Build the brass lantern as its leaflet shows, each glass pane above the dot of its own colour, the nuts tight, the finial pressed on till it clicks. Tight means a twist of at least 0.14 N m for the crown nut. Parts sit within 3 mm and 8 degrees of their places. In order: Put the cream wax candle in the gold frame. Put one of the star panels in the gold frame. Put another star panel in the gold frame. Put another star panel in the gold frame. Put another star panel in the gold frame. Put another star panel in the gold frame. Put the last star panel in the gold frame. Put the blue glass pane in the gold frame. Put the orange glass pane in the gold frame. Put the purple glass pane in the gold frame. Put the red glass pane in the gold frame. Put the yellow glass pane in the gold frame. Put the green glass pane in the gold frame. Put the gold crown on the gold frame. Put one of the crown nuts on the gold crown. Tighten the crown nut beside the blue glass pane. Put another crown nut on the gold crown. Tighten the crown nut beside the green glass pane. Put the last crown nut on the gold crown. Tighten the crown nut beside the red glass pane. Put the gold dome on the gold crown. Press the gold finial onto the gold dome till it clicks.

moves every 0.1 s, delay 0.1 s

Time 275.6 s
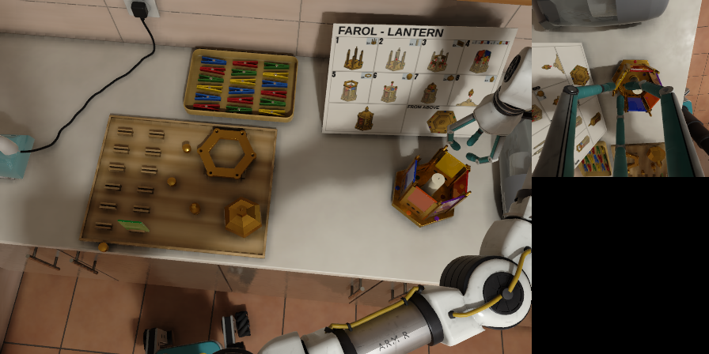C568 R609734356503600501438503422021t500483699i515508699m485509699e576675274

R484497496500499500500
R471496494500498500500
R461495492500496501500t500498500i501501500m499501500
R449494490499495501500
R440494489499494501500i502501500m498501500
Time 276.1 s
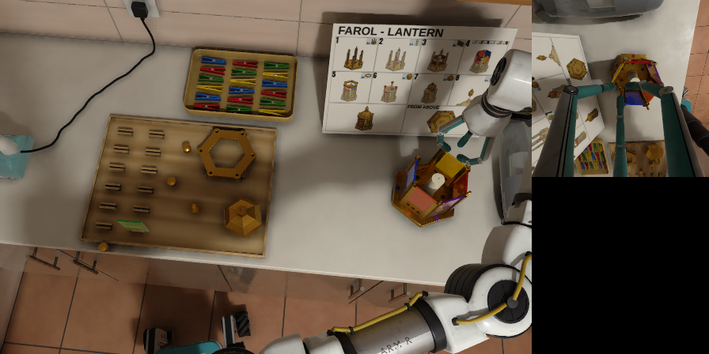C568 R600734354503600501440503420023t500482699i515509699m485509699e578674268

R434494489499494502500
R431494489499494502500t500499500i501501500
R430495488499494502500
R430497488499493501500
R430500487499493501500
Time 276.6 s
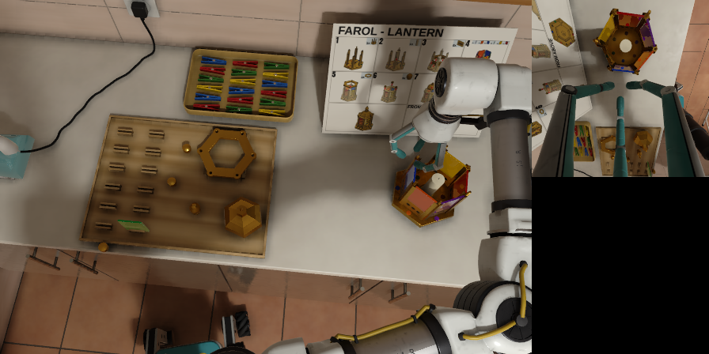C568 R573732350502600500447501415026t500480700i517510699m483510699e579673264

R430502487499493501500i501500500m499500500
R430503487499494501500
R430503488499494501500
R431503488499494501500
R431503488500493501500t500499500i501501500m499501500
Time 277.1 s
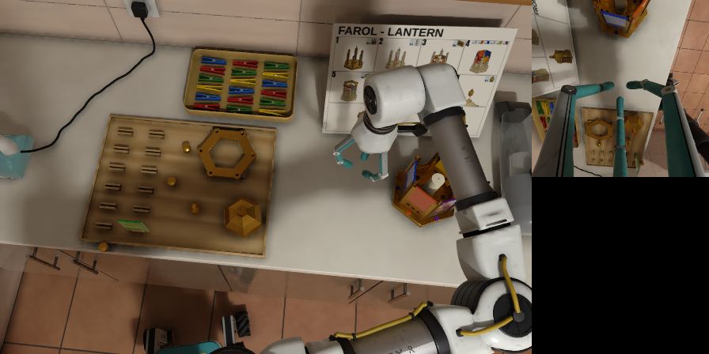C568 R545733344502600500456501410027t500480700i518510699m482510699e578675268

R431503487500493501500
R430503487500493501500e491505525
R430503487499494501500e489505529
R430503487500494501500t500499500
R431504487500494501500
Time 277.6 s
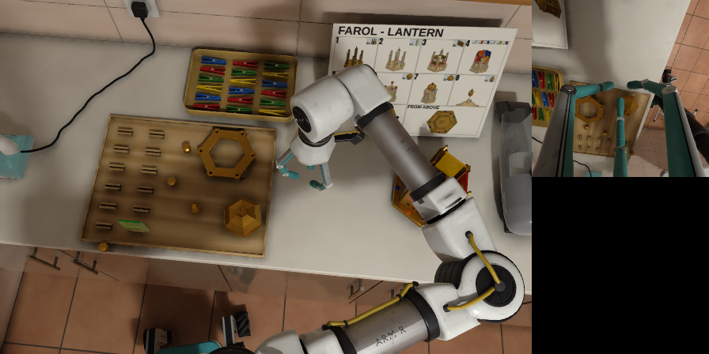C568 R517735339502600500464500407030t500479700i518511699m481511699e573678280

R431504487500493500500
R431504487500493500500
R430503487500493500500t500499500i501500500m499501500
R430503486500494501500e466509544
R431503486499494501500t500499500i501501500
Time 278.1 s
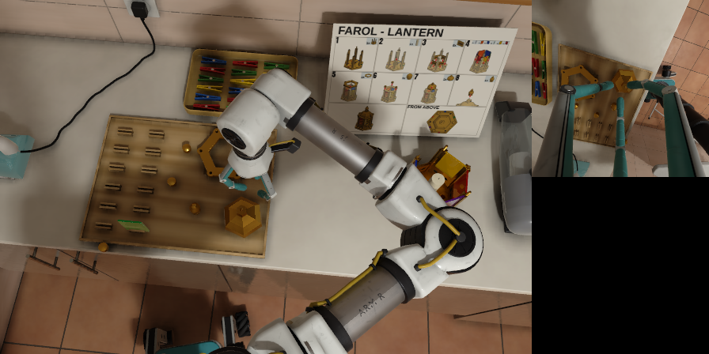C568 R491737334502600500473501404031t500478700i519511700m481511699e564682295

R432503486500494501500
R432502487500493500500
R431503486500493500500
R430503487500494500500i501500500m499500500
R430504487500494501500e445505536
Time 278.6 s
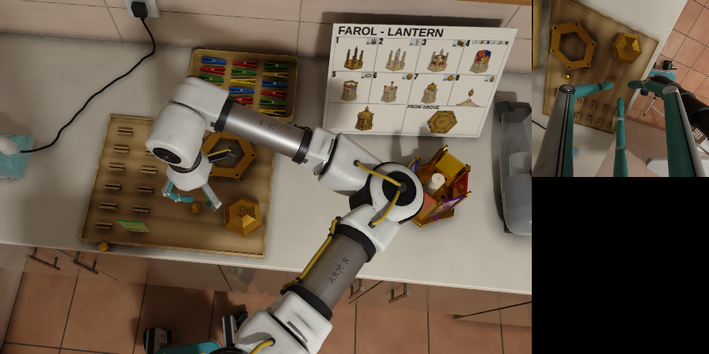C568 R460739328502600500483500401033t500477700i520512700m480512699e539686318

R430504487500494501500e444493533
R431505487500493501500e444491529
R434506487500494500500e443494525
R442508489500495500500
R452510491500496500500
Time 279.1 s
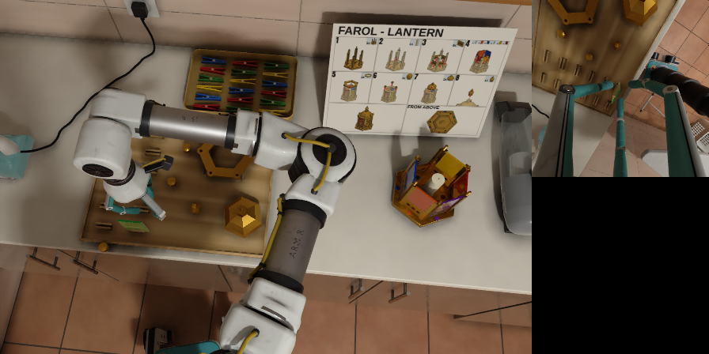C568 R432741323502600499492500400034t500477700i520512700m480512699e513685330

R468512494501497501500
R481513495
R492510497
hold
hold
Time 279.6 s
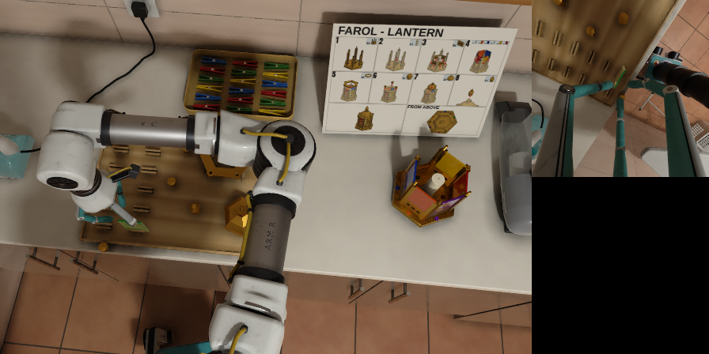C568 R422746321502600500495500400034t500477700i520512700m480512699e505687332

hold
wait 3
R500499499
R500500499
hold
hold
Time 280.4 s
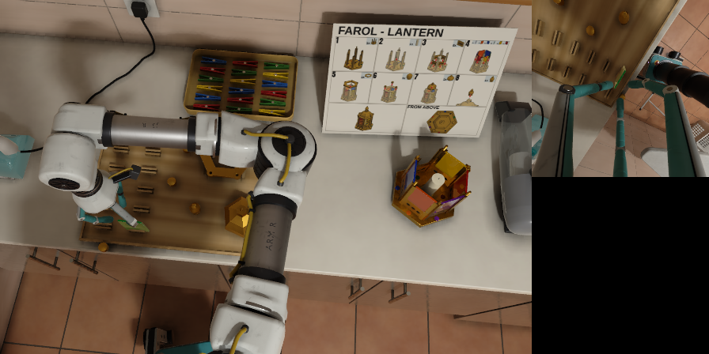C568 R422747321501600500495500400034t500477700i520512700m480512699e506687332

hold
R499503498
R499509498i499500500m501500500
R499517498
R499523498t500501500
R500525499i499499500m501499500
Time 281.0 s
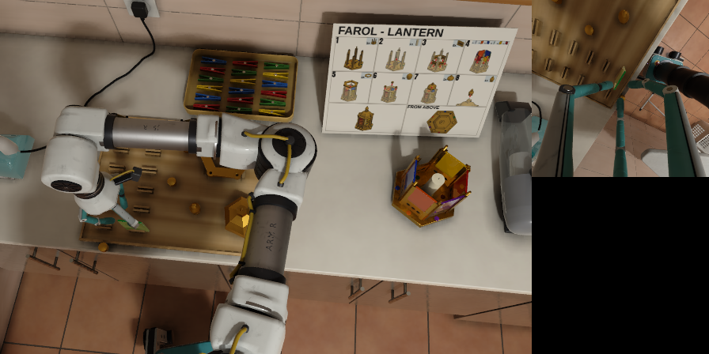C568 R422750321501600500495500400033t500477700i520512700m480512699e506690331

R500526499t500502500i498499500m502499500
R499524499t500504499i494496499m505497499
R499523499500500500500t500501500i499499500m501499500
R499519498
R499515498
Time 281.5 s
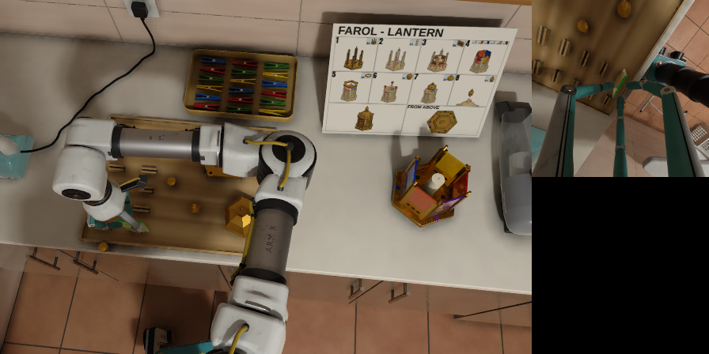C568 R422761321502600500495500400026t500480699i516509699m483509699e507695330

hold
hold
R499500499
Rt500503500i498499500m502499500
Rt500505500i496498500m504498500
Rt500505500
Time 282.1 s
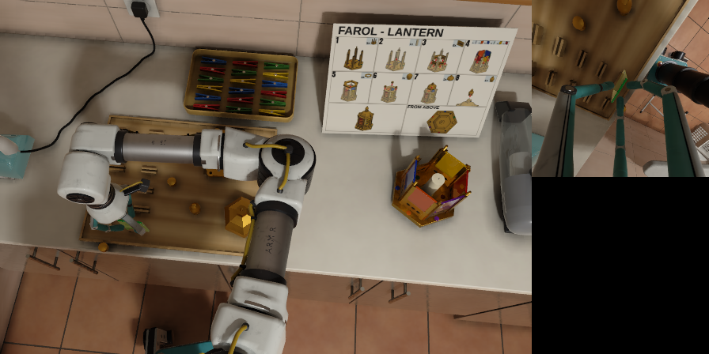C568 R422764321502600500495500400025t500481700i517510699m483509699e507696330

Rt500505500i496498500m504498500
Rt500505500i496498500m504498500
Rt500505500i496498500m504498500
Rt500505500i496497500m504498500
Rt500505500i496497500m504498500
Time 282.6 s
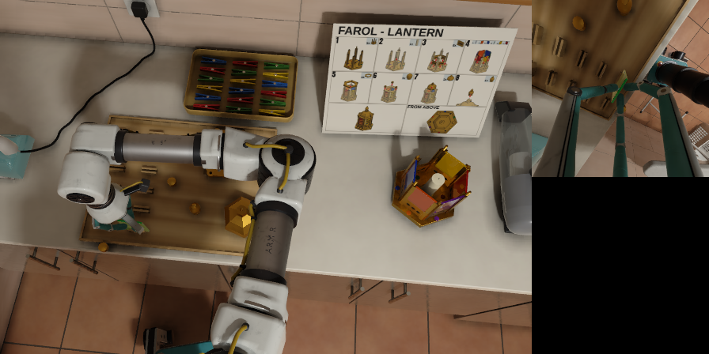C568 R422764321502600500495500400010t500490700i510506699m490506699e507696330

Rt500501500i496497500m504497500
Ri500500499m504497500
Rm505497500
Ri501500500m505497500
Rt500506498i493496498m505496497
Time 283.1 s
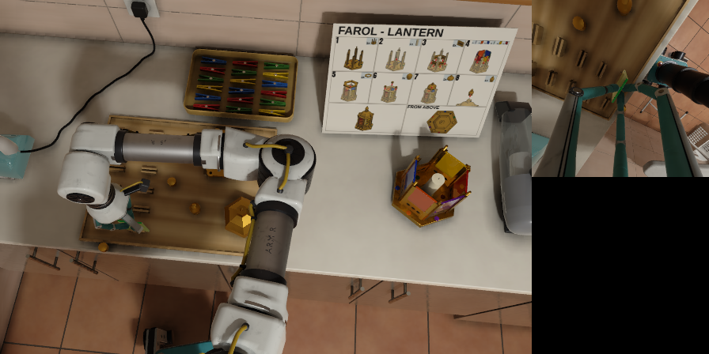C568 R422764321502600500495500400006t500490700i509505699m494504700e507696330

Rt500512495i487492495m510492494
Rt500516493i483490492m515489491
Rt500515494i486490493
Rt500514495m514488492
Rt500513495
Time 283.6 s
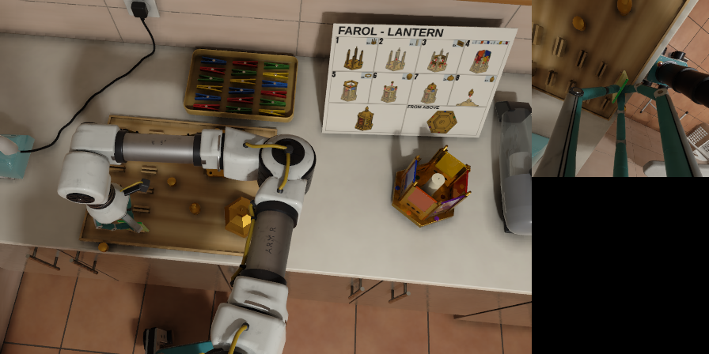C568 R422764321502600500495500400000t500492699i505504698m496504699e507696330

hold
R499496499
R499490499
R499484499
R499479499
R499474499i487489494m513487493
R499466499
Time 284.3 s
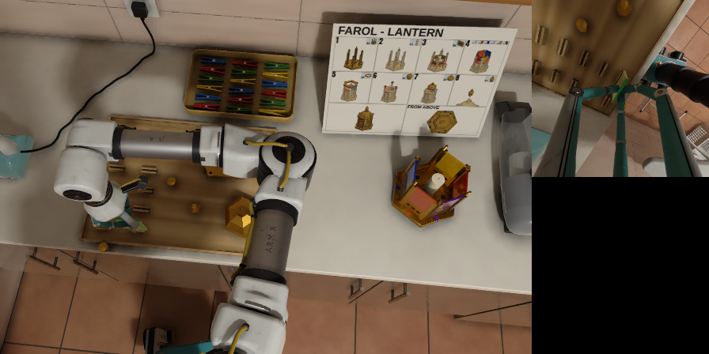C568 R422759321501600500495500400000t500492699i505504698m496504699e507695330

R499456499
R499445499
R509445501500499500500
R528454505500498500500
R548469508500497500500
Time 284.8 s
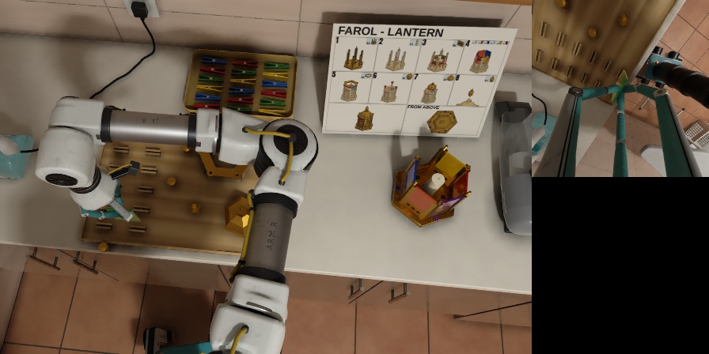C568 R423740321501600500496500400000t500492699i505503698m496503699e506686332

R561480510499496499500i488490494m512486492
R566486511500495499500
R567489512500495499500
R567489512500495499500
R567489512500496499500e562492461
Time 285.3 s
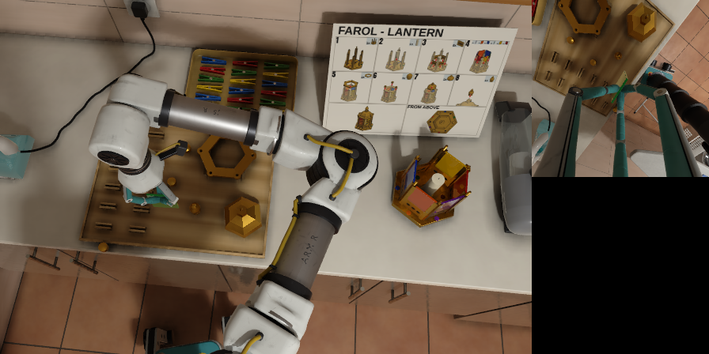C568 R452732328501600500502500400000t500491699i505503698m496503699e534681322

R567489512500496499500e558492458
R566489513500496500500e554491455
R566489512500495500500
R567490512500495499500
R567491512500495499500
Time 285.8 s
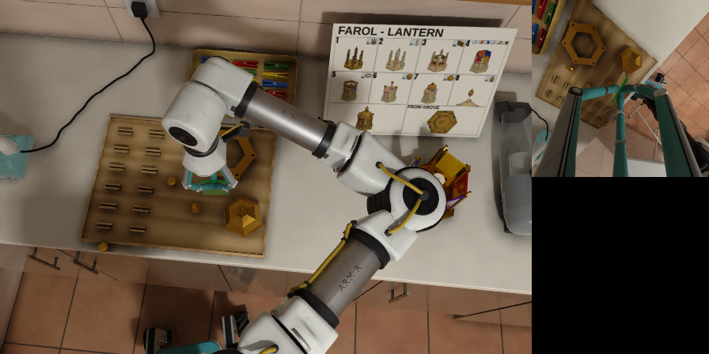C568 R480728335501600500509500400000t500491699i505503698m496503699e557677304

R567490512500496499500
R567490512500496499500i489490495m511486493
R567490512500496499500
R566490512500495499500
R566490512500495500500
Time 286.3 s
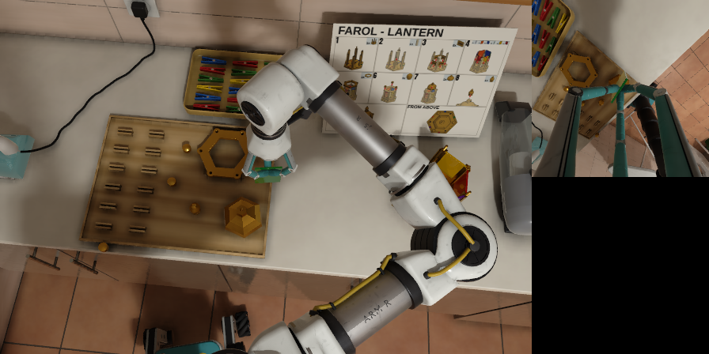C568 R509725341501600500515500401000t500491699i505503698m496502699e570675287

R567489511500495500500
R567489511501496499500
R567489511501496499500
R567489512501495499500
R567490513500495499500i490490495
